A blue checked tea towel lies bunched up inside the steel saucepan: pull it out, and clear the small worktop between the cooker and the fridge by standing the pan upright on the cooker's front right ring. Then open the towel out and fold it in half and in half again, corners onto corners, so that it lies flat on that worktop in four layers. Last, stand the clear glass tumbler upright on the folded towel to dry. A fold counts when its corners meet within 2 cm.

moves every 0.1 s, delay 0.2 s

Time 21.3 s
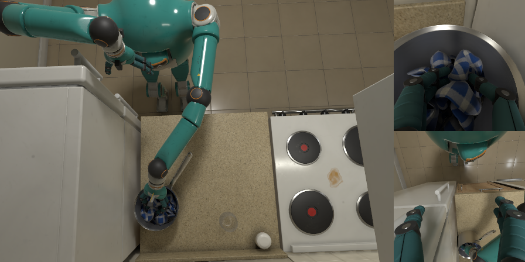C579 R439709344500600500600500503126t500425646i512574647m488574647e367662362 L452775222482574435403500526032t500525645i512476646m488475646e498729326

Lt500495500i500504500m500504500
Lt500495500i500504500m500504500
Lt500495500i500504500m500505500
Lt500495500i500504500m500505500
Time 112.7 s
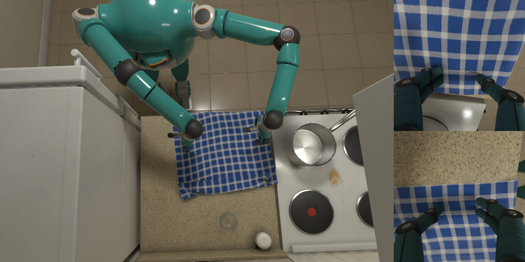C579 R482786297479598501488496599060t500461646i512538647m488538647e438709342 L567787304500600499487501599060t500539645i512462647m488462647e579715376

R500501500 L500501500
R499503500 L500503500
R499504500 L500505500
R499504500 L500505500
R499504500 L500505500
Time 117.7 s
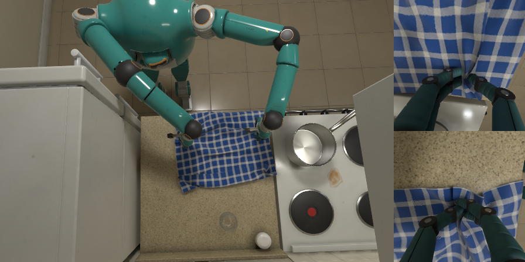C579 R481789296479598501488497599000t500499643i512503648m488515642e438710341 L567788303500600499487501599008t500524645i512499646m488499646e579715376

Rt500523485 L500503499
L500504499i500516491m500516491
Rm500492497
L500505499
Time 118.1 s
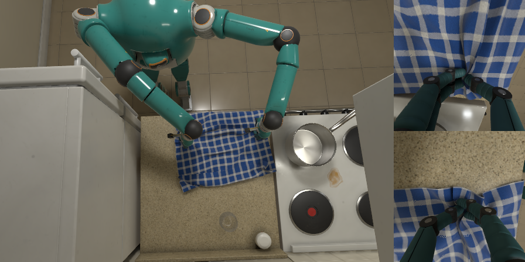C579 R481788296479598501488497599000t500500643i512503648m488515643e438710341 L567789304500600499487501599000t500516643i512503644m488503644e579715376

hold
R501506501
hold
L499505500
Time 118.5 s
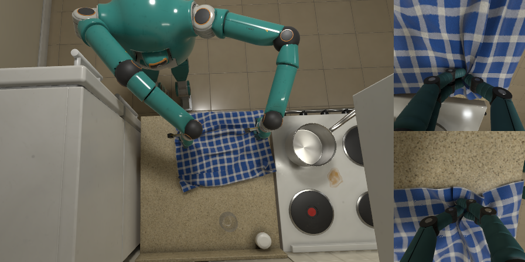C579 R481788296479598500488497599000t500500643i512503648m488514643e438710341 L567789304501600500487501599000t500516643i512503644m488503644e579715376

R501505501
hold
hold
L499504499
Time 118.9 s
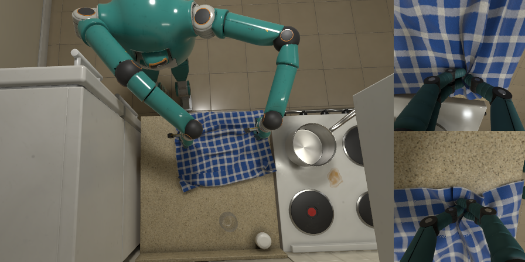C579 R481789296479598500488497599000t500500643i512503648m488514643e438710341 L567789304501600500487501599000t500516643i512503644m488503644e579715376

hold
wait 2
R501505500
L500505500
hold
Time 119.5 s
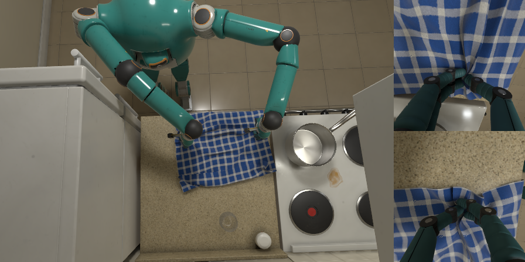C579 R481789296479598500488497599000t500500643i512503648m488514643e438710341 L567789304501600500487500599000t500516643i512503644m488503644e579715376

hold
R502494502499500501500 L500494500
R503481503497500504500e501492504 L500481500
R503467504496500506500t500521487i500476486m500494498e502490506 L501467500
R502460505495500507500t500516491i500480490m500498500e505488510 L501460501
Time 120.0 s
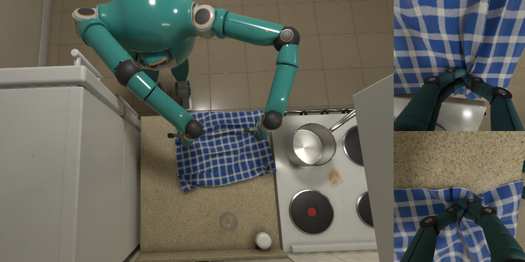C579 R481788297478598500488497599000t500500643i512504648m488514643e438710342 L566788304500600500487500599000t500516643i512503644m488503644e579715376

R502458505494500507500t500510495i500485492m500503501 L502457501
R502459506495500507500i500485493m500503501 L502458501
R502457507495500506500t500510495 L501458504499501500500
R502456509495500505500 L501456507497501500500
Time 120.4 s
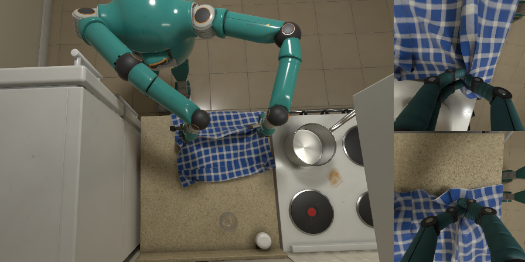C579 R482771298469595492487504599000t500500643i512504648m488516644e440704346 L567771304500600499487501599000t500516643i512503644m488503644e579711378

R501454513497500502500 L501453511495501501500
R501453516498501498500 L501453513493501501500
R500452517498501497500 L501453515492501501500
R500453519499501497500m500499500 L501453516491501501500
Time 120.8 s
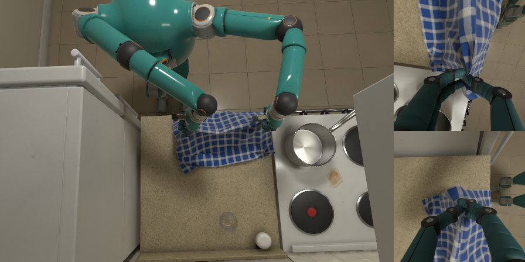C579 R483751302463592486487510599000t500500644i512504648m488518644e443696352 L567751307499600494488506599000t500516643i512503644m488503644e579708383

R501453520499501497500 L501453518491500500500
R501454521498500496500 L501455521491500500500
R500457526498500495500e488469522 L501458526489501500500
R499460532499500493500e481467521 L500461532486501499500
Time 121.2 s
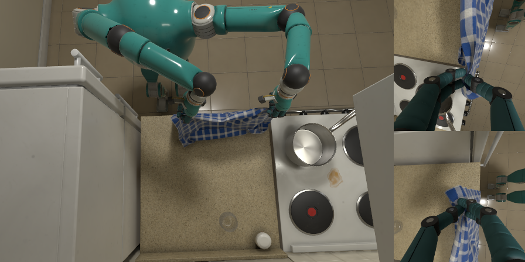C579 R484730311467593483489514598000t500501644i512504648m488518644e439683359 L568730314498598480488519597000t500516643i512503644m488503644e581705392

R499463537499500492500e475468517 L500464538484500499500
R499466538499500492500e472474511 L499467540484500499500i500516490e504512539
R499467537498500492500e473480505 L500469538484500499500
R499471533499500493500e477488500 L500473534486500499500
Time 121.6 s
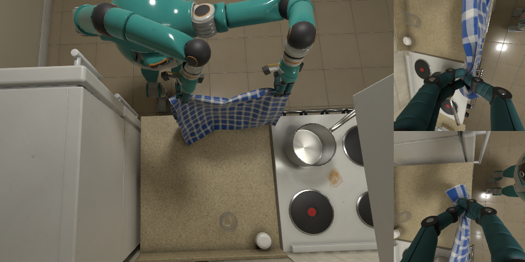C579 R484712324477595481490518598000t500501644i512505649m488518644e431669367 L568712327499592460490539591000t500516643i512503644m488503644e582706406

R499478525500500495500e485493499 L500479526489501499500
R499485517500500496500e491495500 L500485517493501499500
R500494508e496499500 L500493508497500500500
Re500501499 L500498502
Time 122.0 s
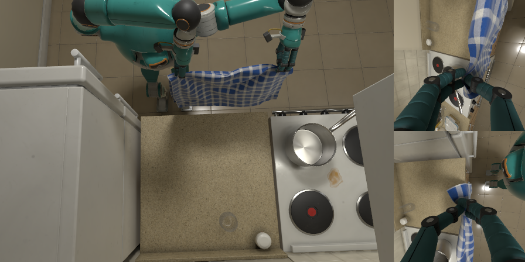C579 R484699339487597478492521597000t500501643i512505649m488518644e421662369 L568700342501581441491559580000t500516643i512503644m488503644e583712419

hold
hold
R500500500 L500501500
hold
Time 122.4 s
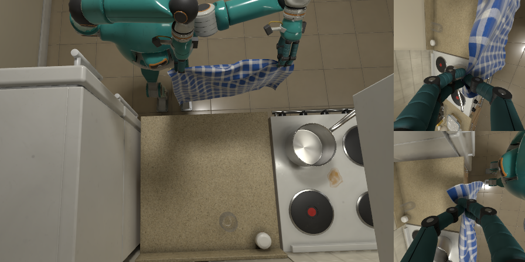C579 R484697341489597478492521597000t500501643i512505649m488518644e420662369 L568698344501579439491561579000t500516643i512503644m488503644e583713420

hold
L500501499
hold
hold
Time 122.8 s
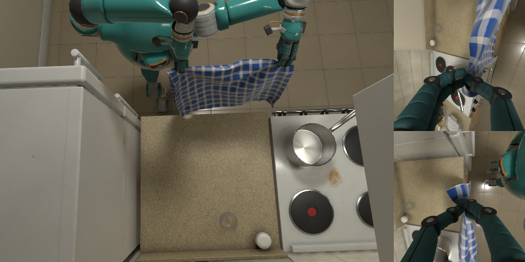C579 R484697341489597478492521597000t500501643i512505649m488518644e420662369 L568698344501579439491561579000t500516643i512503644m488503644e583713420

hold
hold
hold
hold
